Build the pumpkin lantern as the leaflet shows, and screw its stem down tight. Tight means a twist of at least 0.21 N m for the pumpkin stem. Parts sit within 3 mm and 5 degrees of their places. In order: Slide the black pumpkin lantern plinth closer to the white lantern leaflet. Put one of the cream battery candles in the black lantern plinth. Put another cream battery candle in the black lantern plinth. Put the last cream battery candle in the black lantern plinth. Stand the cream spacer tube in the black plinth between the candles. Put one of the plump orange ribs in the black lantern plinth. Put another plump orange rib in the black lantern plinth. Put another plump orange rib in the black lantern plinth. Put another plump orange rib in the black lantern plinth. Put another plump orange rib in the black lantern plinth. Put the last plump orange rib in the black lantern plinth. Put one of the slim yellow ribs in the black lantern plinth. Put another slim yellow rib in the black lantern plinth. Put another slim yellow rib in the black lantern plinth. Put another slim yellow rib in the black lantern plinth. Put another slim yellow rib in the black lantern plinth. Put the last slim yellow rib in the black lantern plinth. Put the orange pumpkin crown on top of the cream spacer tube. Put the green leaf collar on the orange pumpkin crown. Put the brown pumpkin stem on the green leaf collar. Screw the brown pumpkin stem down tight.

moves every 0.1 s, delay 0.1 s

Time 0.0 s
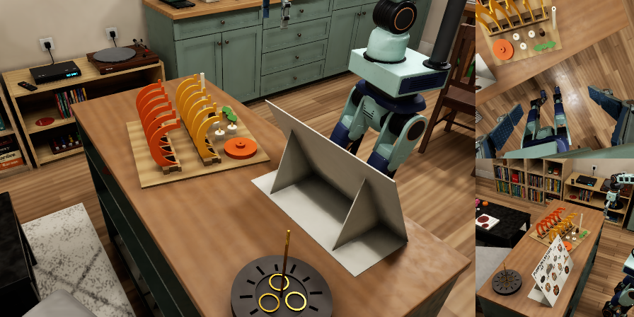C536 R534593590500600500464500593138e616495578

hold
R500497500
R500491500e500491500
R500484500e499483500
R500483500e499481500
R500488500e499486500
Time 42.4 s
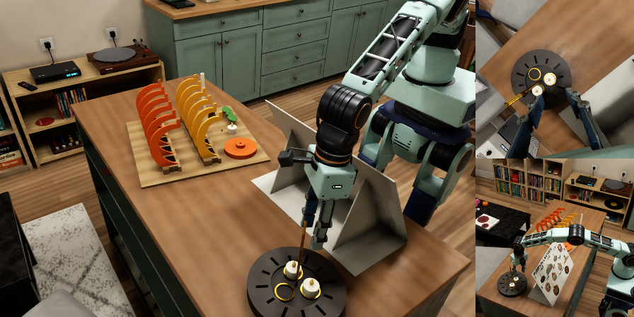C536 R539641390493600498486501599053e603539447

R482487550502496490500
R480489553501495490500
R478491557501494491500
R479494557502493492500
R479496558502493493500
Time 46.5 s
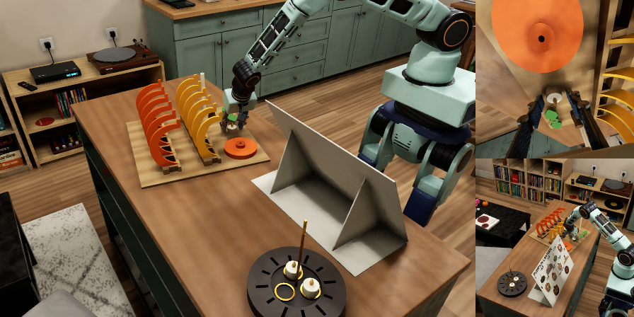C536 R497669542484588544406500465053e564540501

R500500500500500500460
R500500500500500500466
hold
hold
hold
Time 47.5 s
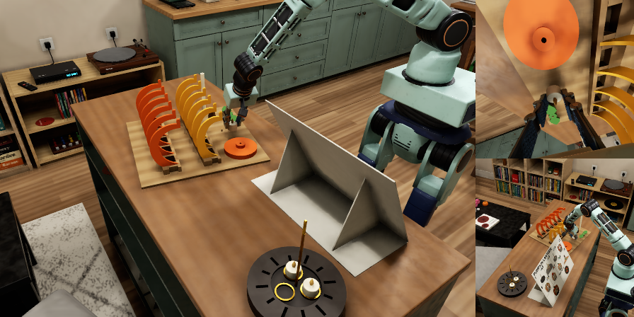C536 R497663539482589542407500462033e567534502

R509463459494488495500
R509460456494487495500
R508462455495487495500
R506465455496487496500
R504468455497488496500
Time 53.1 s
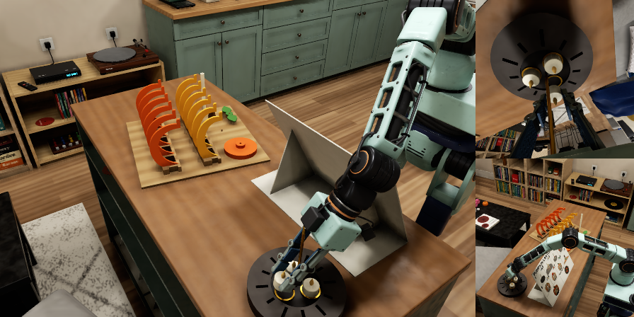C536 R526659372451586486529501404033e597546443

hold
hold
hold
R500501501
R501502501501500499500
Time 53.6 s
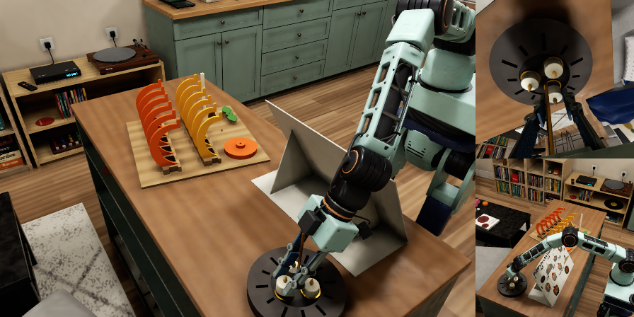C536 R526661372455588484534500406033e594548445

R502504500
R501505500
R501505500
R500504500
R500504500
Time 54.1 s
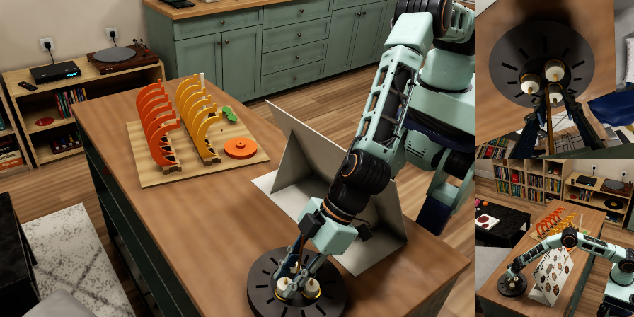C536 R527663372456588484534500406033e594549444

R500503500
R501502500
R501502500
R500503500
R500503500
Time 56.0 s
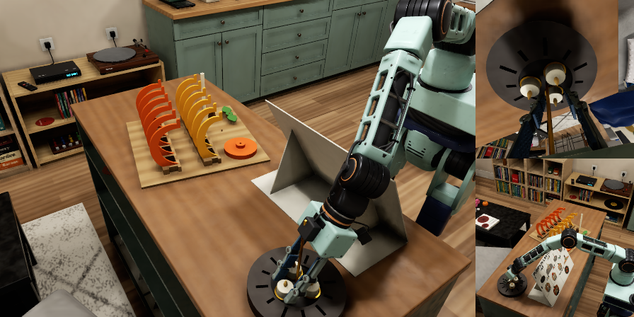C536 R527665372456588484534500406046e594550444

hold
hold
R500499500
hold
R500499500
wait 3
R505490502
R511479504500499500486
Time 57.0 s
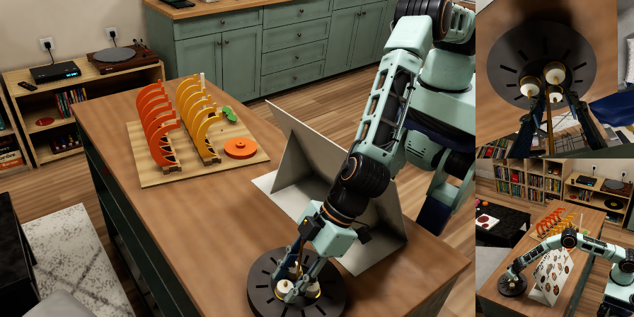C536 R527665372456588484534500406046e594550444

R516471508501496498500
R518471514501494496500
R518469518501491494500
R519468520501491493500
R514469525502494493500
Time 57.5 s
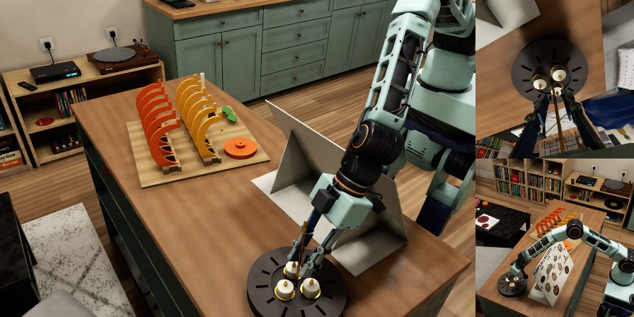C536 R535651378461590481542499409032e595534452

R509472529503499493500
R505474531503502493500
R502475532503505493500
R496476538503509492500
R491476542503513492500
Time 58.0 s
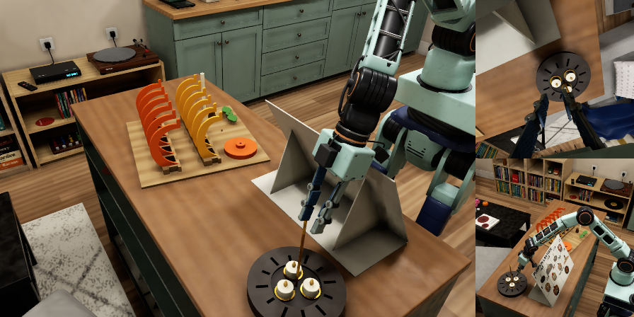C536 R540635393472595484543497410032e593520469

R485477547504518491500
R481478550504521491500
R478480552503524491500
R476481553502526492500
R474482554501528492500
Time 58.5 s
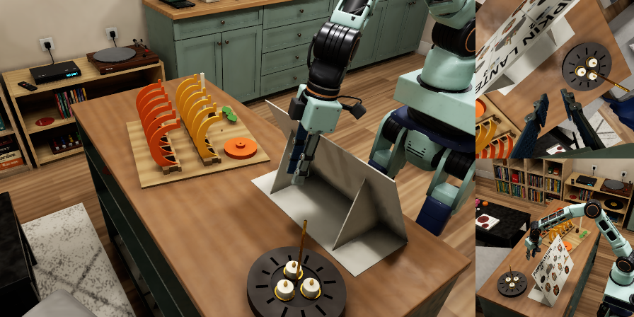C536 R532623418483599496510498401032e592514482

R472483555501529492500
R473486554500529492500
R473488553499530492500
R473490554499530492500
R473492555498531493500
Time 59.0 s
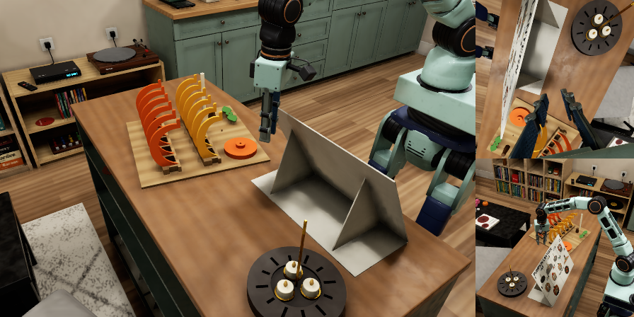C536 R518614447498600501457500410032e588515493

R475494554497531494500
R478496553496531495500
R480499551495530496500
R481501551495529497500
R482503553495530497500
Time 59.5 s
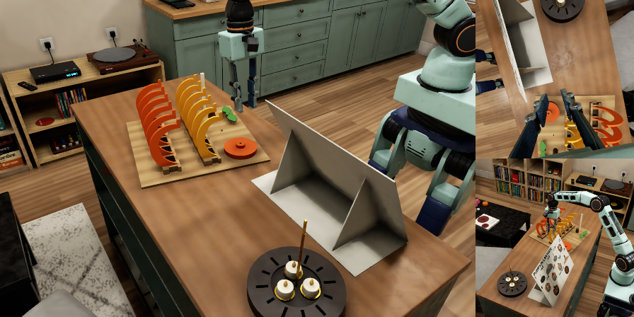C536 R505612476507599492414502449032e582520505

R482505557494533498500
R483508560494534499500
R484508559494534500500
R485510559494534501500
R486511558494534502500
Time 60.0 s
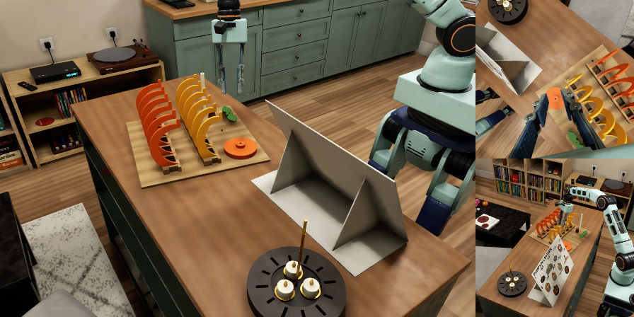C536 R496615507501597478400503507032e580524521

R487511559494534503500
R487511560495534504500
R487512560496534505500
R488513558496534505500
R489512556497532505500
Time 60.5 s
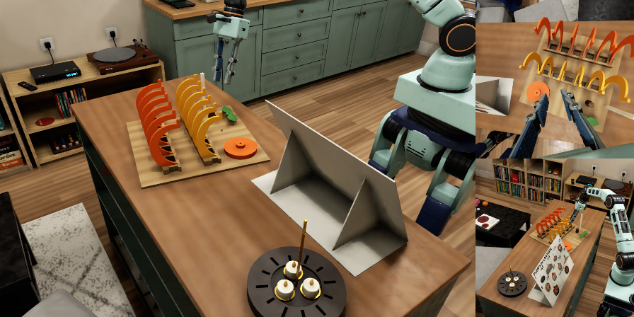C536 R489621539479594473425502566032e584526536

R490512552498530505500
R492509541499524505500
R495505526500515503500
R497502512500507502500
hold
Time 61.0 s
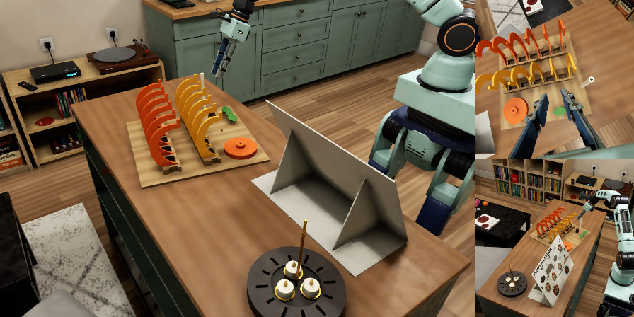C536 R485626563461591484463501593032e586527543

R500500500
R500500500501500500500
R500500500
hold
hold
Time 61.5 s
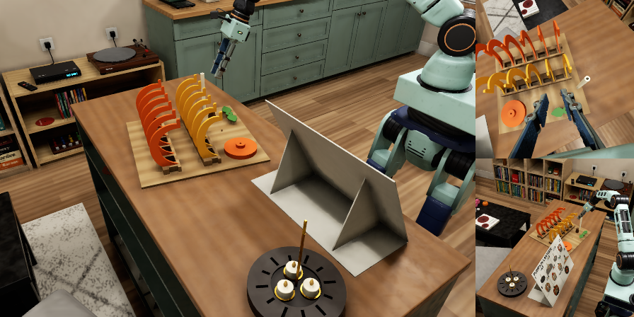C536 R484626564460590485465500594032e586527543

B500496500
B500488500
B500480500
B499473501
B499470501
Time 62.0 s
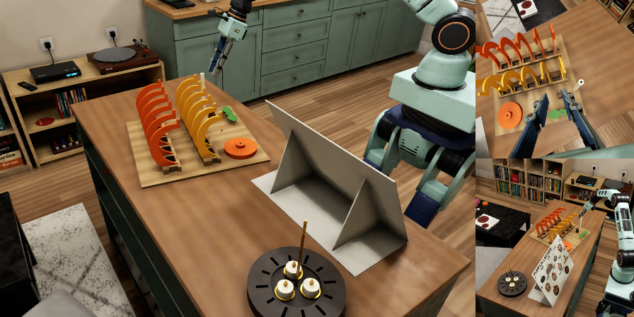C536 R481626569460590485465500594032e583527546

B500469500
B500471500
B500475501
B499480501
B500488500
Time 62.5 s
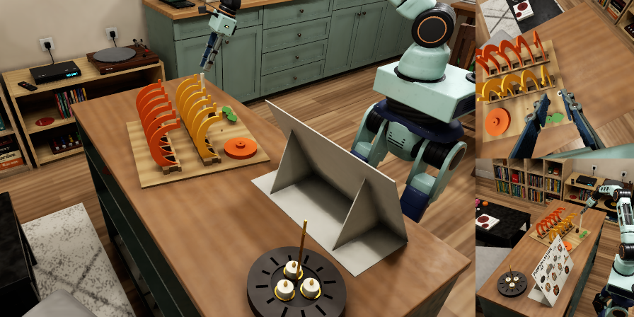C536 R472627582460590485465500594032e575527559

hold
hold
hold
hold
hold
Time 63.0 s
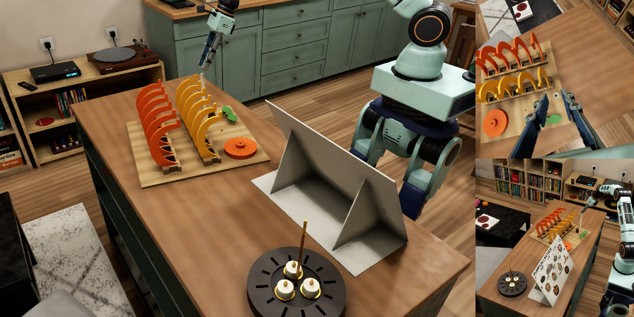C536 R471626583460590485465500594032e573527562

hold
R499509500
R497518500
R495527499
R494528498500501500500
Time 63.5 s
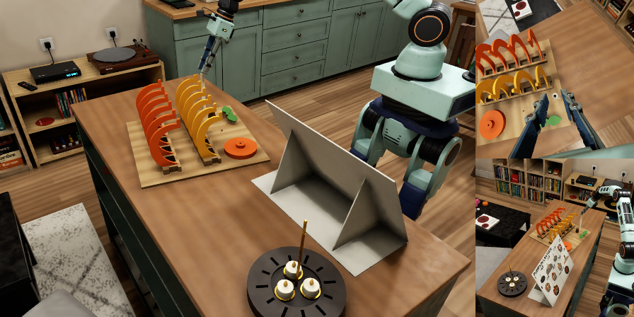C536 R470631583460590485465500594032e572529563

R495525498
R496518499
R498510499
hold
hold
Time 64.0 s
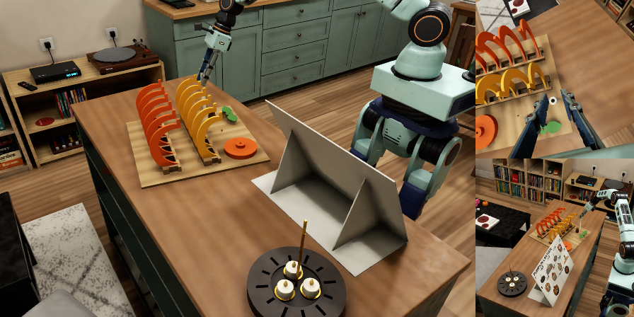C536 R468641582460590485466500594032e568536564

R500500500500500500468
hold
R500500500
hold
hold
hold
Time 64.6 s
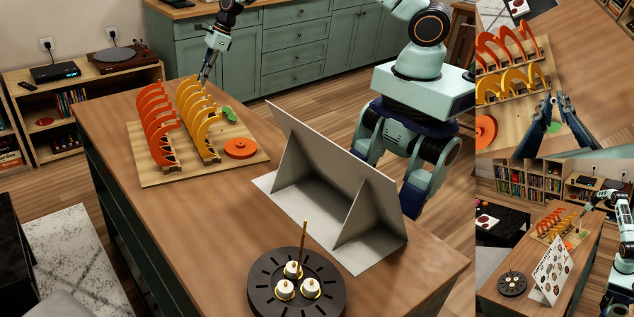C536 R468641582460590485466500594013e568536564

hold
hold
R500493500
R500485500
R500481500
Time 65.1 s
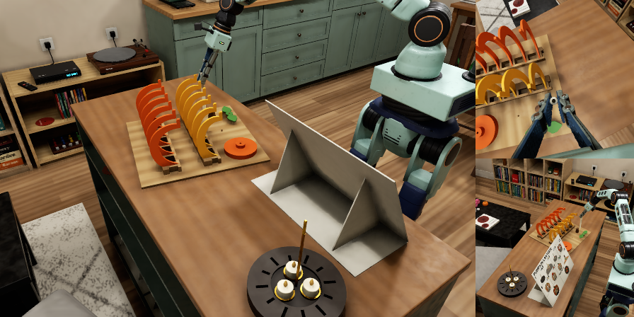C536 R468640582460590485466500594013e568536563

R500481499
R501481497
R504480493
R510481481500499499500
R516481468
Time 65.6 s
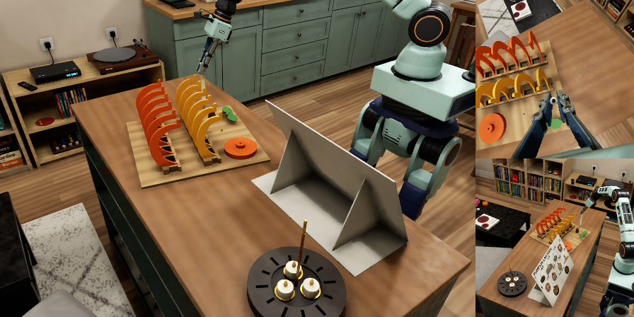C536 R469630581460590485466500594013e571530561

R520480457501499500500
R523479449
R524480446500499499500
R522482445
R521483444500499499500
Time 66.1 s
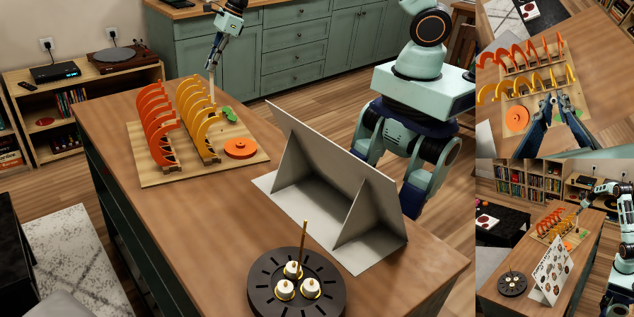C536 R480619558460590486464499593013e581511549

R520484442
R519486442
R519488443
R519488442
R518488441
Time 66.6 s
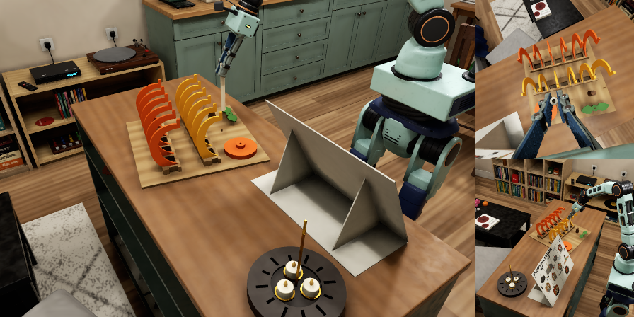C536 R490611527460590486464499593013e592500533

R517489442
R517489441
R517489442
R518489441
R517490442
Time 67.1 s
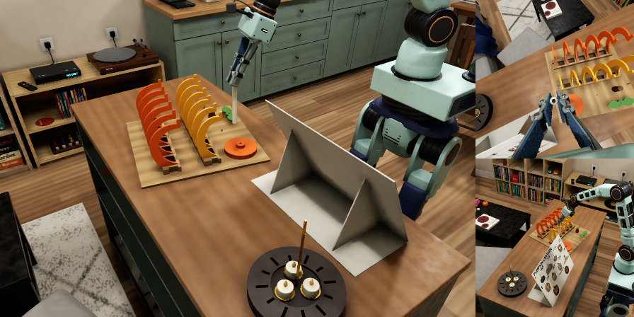C536 R500605495460590485464499593013e601495518

R517490440499500499500
R516490441
R516490440
R517491440
R517491440500501500500
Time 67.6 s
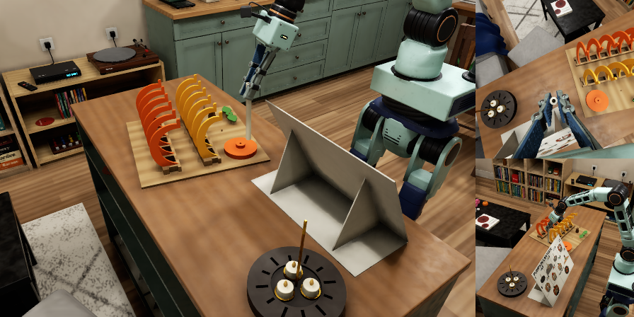C536 R509599463461591485464500593013e607495506

R517490440
R516490442
R516491442499500500500
R516491441
R516491441
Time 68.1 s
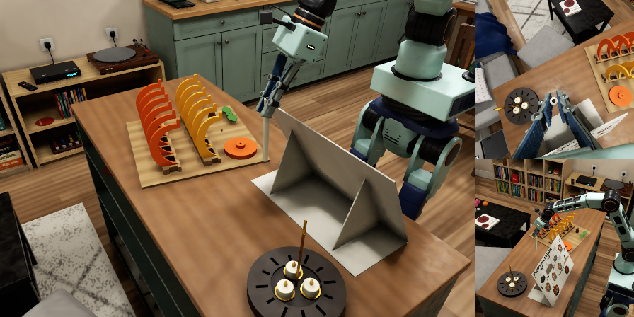C536 R518594431461591486465500594013e609499492

R516491441
R516491443499501500500
R514492448
R511494460
R507496473
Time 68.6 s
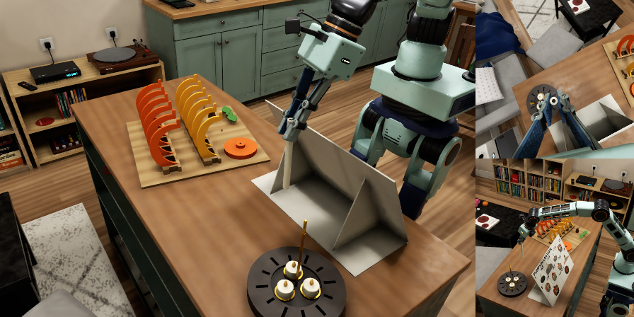C536 R526589400461591486466500594013e608508476

R503498488
hold
R500500500
R500500500
R500500498
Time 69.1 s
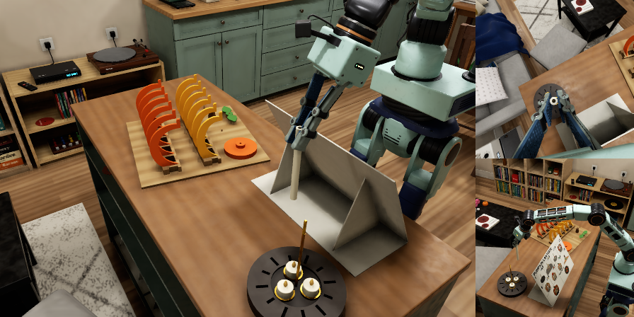C536 R528588393460591485466500594013e608511472

R502498491
R504495483
R506492473
R507492468
R506496472500501501500
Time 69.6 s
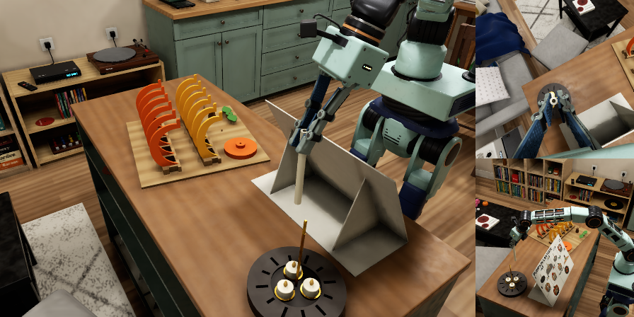C536 R529586386461591485466500594013e607516468

R504501481
R502501490
hold
hold
hold
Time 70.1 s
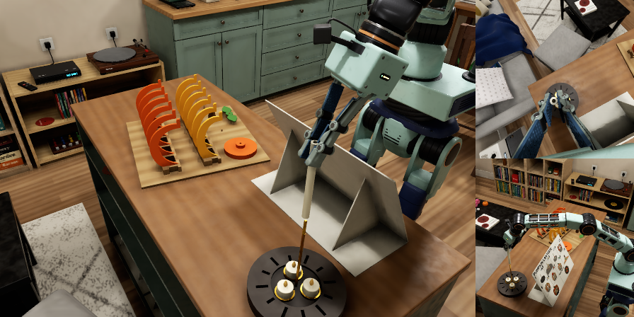C536 R531585377459590486467500594013e606524461

R501500500
R503501499501500500500
R503502498
R501505499
R499505500500500501500
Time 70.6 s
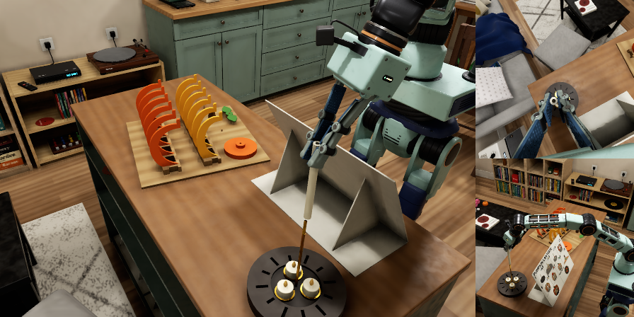C536 R532586376460590487467499594013e607524461

R499503500
R500502499
R499503499
R499504500
R500504500
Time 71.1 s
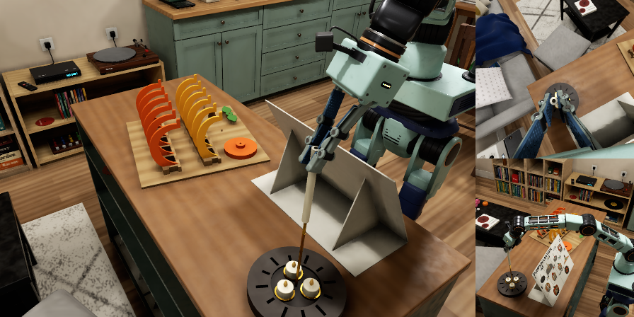C536 R532588376459590487467499594013e607524460

R501505500
R501506500
R500506500
R500504500
R500503500
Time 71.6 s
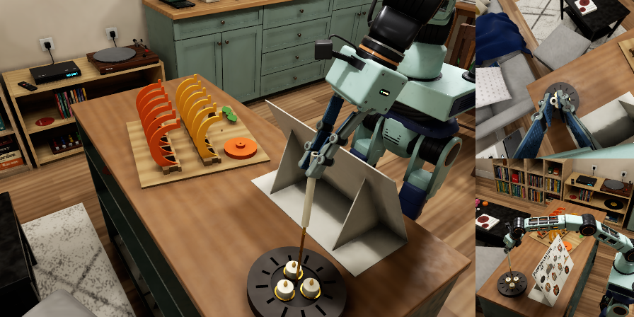C536 R532590376459590487467499594013e607524460

hold
hold
R500509501
R500518501
R500527500
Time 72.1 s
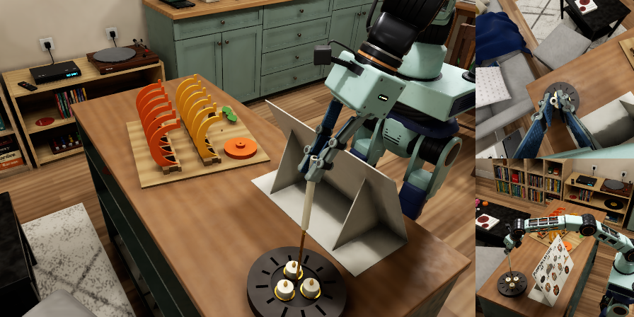C536 R532594376459590487467499594013e607524460

R500531500
R499534500
R499534500
R500534500
R500533501
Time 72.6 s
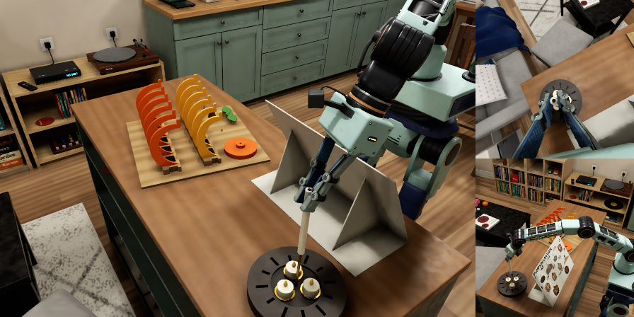C536 R532611376459590487467499594013e607527458

R499534501
R499534501
R499533500
R499529500
R499523501
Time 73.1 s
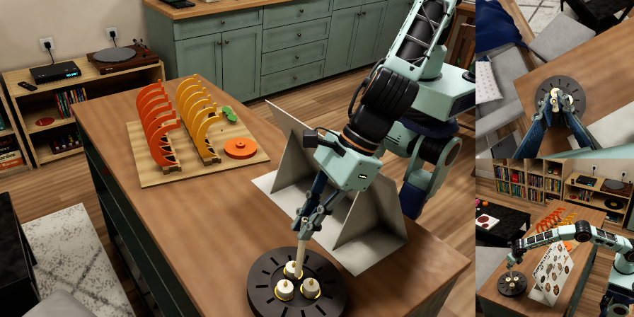C536 R532629376459590486467499594013e606534454

R499517501
R499511501
R499507501
R499506501
R499505501
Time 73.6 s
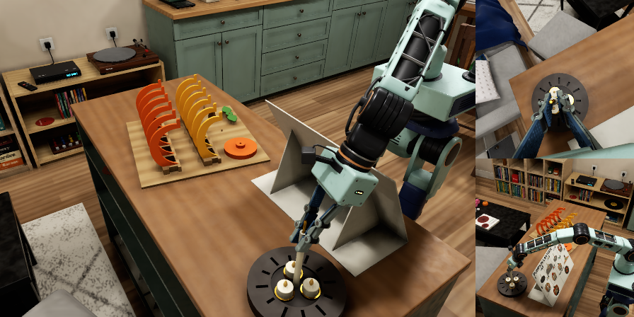C536 R532636376459590486467499594013e605537453

hold
hold
R499501501500500500514
R499501501500500500512
hold
hold
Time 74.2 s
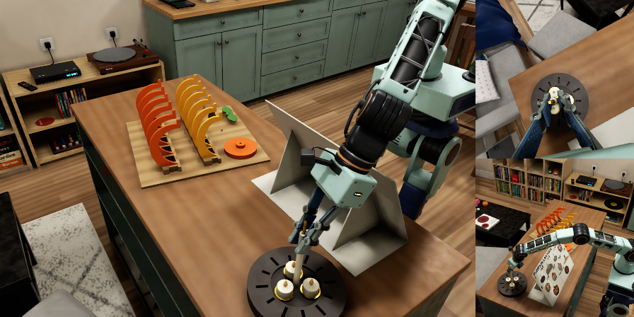C536 R532637377459590486467499594021e605538452

hold
hold
hold
R502491500
R504482501
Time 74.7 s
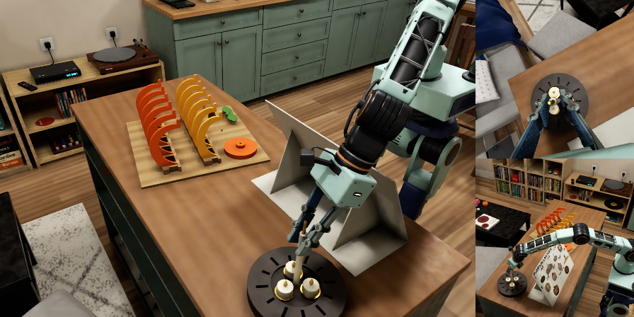C536 R532637377459590486467499594025e605538452

R508478504500496499500
R511480507500492498500
R512482511499487497500
R512485516499484497500
R507487523500485497500
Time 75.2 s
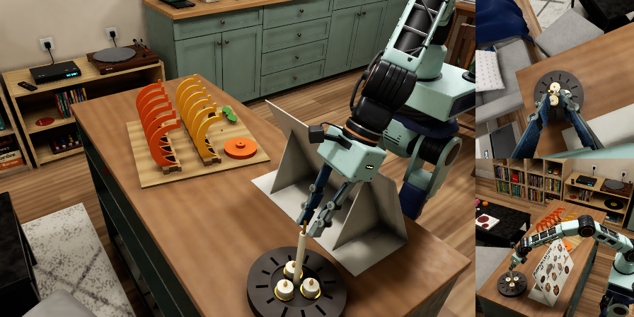C536 R537626380464591480453501589025e606526459

R500488529501488496500
R489490534501491496500
R480491539501494497500
R472492543502497497500
R466493546502499497500
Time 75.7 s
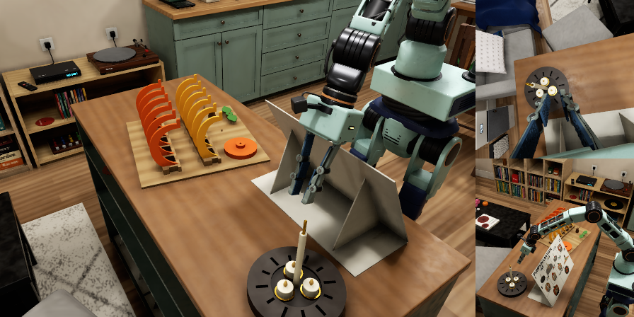C536 R532621398472593475438503579025e599514475

R461495547502501498500
R459496546502502498500
R460496544502503498500
R459497544502504499500
R458498545501505499500
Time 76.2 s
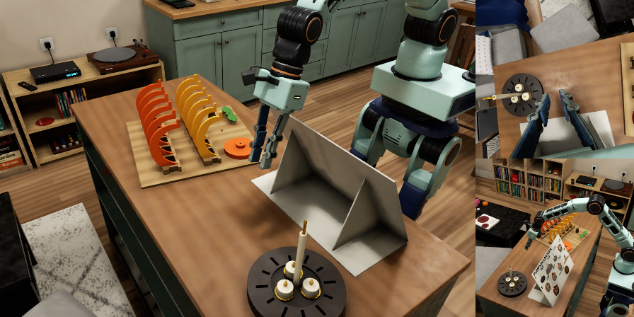C536 R512618423475595479441503580025e589512488

R458498544501505499500
R458499544502505499500
R459499543502505499500
R458500544502505499500
R458501544501505500500
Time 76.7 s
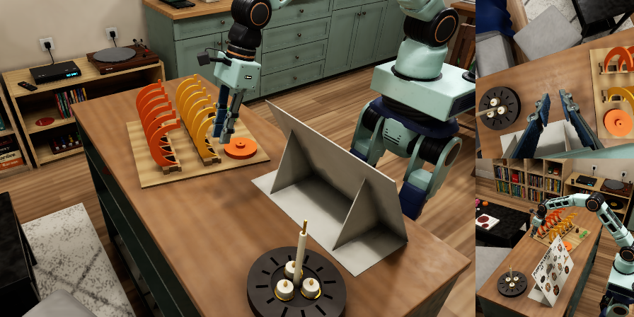C536 R489617447476596484448502586025e578517497

R459503544501506500500
R459504545502506499500
R459506546502506499500
R460508545501506499500
R464510544501506499500
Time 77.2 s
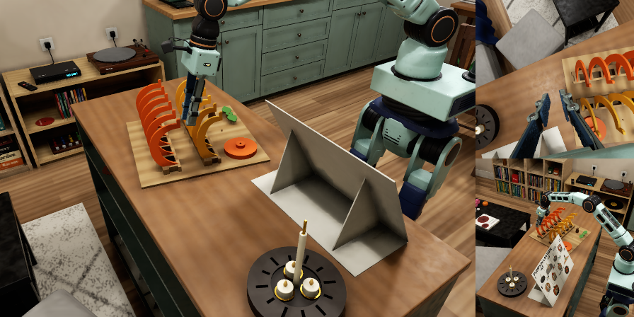C536 R467619471477597489458500591025e566529505

R468512540501506499500
R476510530501505500500
R485507519
R492503509500501501500
R497501503
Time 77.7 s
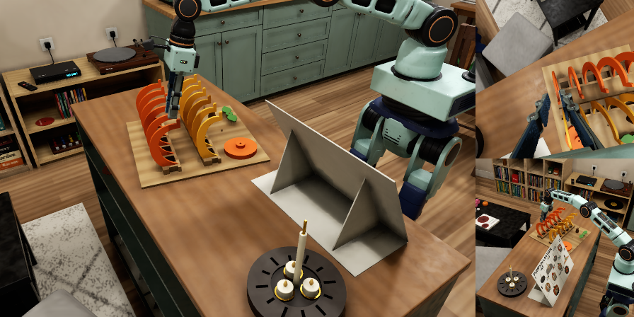C536 R454624488478597492465500594025e556548511

hold
hold
hold
R498509499
R496518499501500500500
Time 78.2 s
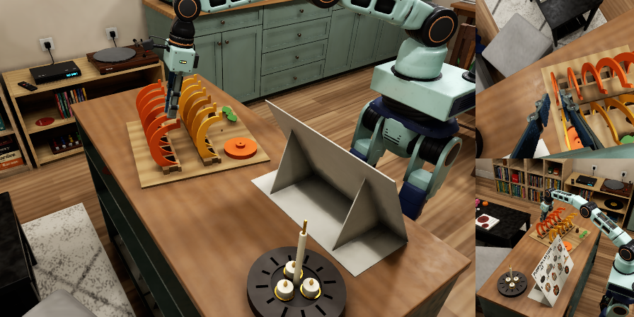C536 R454624488477597492465500594025e555549511

R495527499
R494529499501501501500
R496526499
R497518499
R498509500
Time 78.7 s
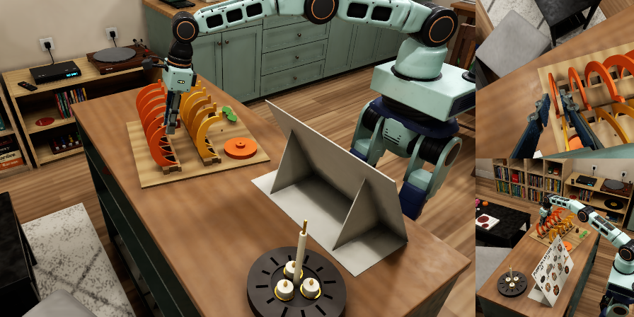C536 R452638487477597493466499594025e553558510

R499503500
hold
R500500500500500500475
hold
hold
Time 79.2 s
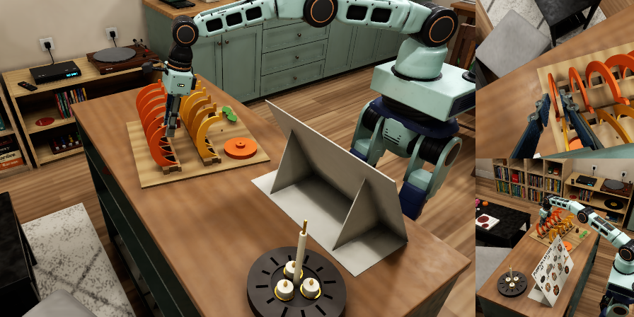C536 R451639487477597493466498594021e553560510

hold
hold
hold
hold
hold
R500493500
